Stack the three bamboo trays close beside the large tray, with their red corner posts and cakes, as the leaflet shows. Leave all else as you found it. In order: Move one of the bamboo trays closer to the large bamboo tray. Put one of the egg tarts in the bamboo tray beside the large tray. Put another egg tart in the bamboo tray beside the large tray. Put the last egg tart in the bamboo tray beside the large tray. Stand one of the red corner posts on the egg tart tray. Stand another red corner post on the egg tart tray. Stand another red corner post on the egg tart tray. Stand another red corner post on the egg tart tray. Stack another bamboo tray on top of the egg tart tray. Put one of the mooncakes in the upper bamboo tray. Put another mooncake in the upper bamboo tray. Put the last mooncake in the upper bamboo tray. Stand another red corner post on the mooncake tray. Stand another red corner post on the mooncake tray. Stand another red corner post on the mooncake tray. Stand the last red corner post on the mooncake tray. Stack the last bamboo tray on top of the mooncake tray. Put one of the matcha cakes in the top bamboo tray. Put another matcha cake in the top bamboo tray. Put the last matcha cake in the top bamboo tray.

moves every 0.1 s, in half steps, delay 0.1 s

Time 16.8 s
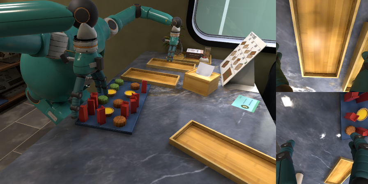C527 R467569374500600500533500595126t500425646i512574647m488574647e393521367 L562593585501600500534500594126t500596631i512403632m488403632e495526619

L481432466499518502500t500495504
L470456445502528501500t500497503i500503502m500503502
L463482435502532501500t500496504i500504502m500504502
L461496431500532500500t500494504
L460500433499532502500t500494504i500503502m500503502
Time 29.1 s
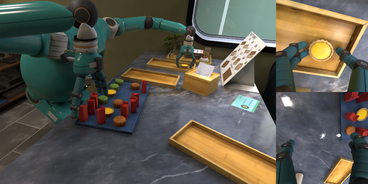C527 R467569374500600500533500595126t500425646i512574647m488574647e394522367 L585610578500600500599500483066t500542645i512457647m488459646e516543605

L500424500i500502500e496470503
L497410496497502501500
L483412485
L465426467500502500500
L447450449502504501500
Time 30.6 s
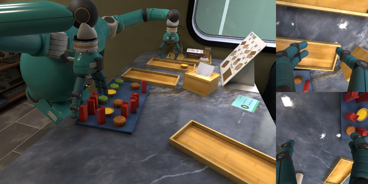C527 R467569374500600500533500595126t500425646i512574647m488574647e393521367 L545584540501600499596499472065t500542645i512459647m488459646e513532607

L430500429500506500500t500501500m500499500
L432500430499506502500
L434502431499506502500e539508448
L431502432499506502500
L430498434499506502500
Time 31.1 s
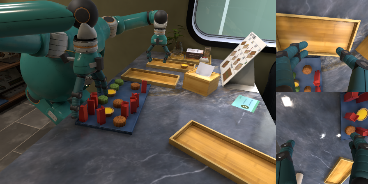C527 R467569374500600500533500595126t500425646i512574647m488574647e394521367 L526585521501600499595499468066t500542645i512459647m488459646e523535594

L430498434
L429500431500504500500
L429502431500506500500
L429500431499506502500e529498401
L431502432499506502500
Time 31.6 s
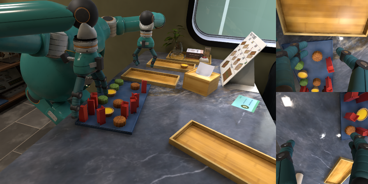C527 R467569374500600500533500595126t500425646i512574647m488574647e394521367 L507584503501600499593499463066t500542645i512459647m488459646e534537569

L431502432500506500500
L429502431500504500500
L427500432499504502500
L427498432499506502500
L431496432499506502500t500501500i500499500
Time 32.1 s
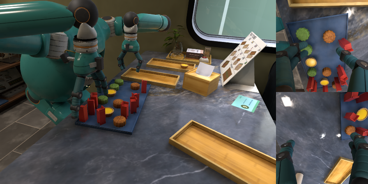C527 R467569374500600500533500595126t500425646i512574647m488574647e394521367 L488585484500600500591500459066t500542645i512459647m488459646e535536538

L431498432500506500500
L433502433498506499500
L440510441497504501500
L452518454499504502500
L472528475
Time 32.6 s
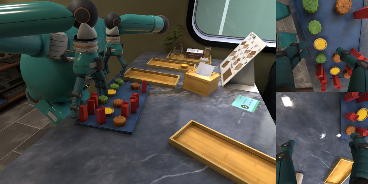C527 R467569374500600500533500595126t500425646i512574647m488574647e394521367 L470586467500600500589500455067t500543645i512458647m488459646e526535513

L492532494
L499522502
hold
L500500500
hold
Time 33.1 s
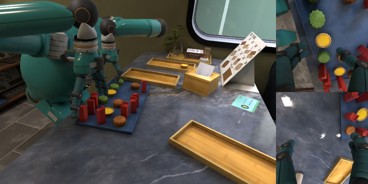C527 R467569374500600500533500595126t500425646i512574647m488574647e394521367 L468591465500600500589500454067t500543645i512458647m488459646e526538512

L502502501
L503512499
L504526497e500508500
L506542496
L506554496
L505558498
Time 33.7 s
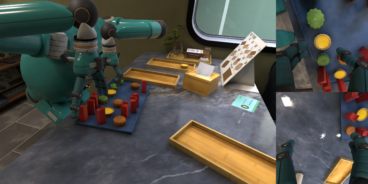C527 R467569374500600500533500595126t500425646i512574647m488574647e394521367 L469598464500600500589500454067t500543645i512458647m488459646e526542512

L501556498
L501544498
L500528500
L500514500
hold
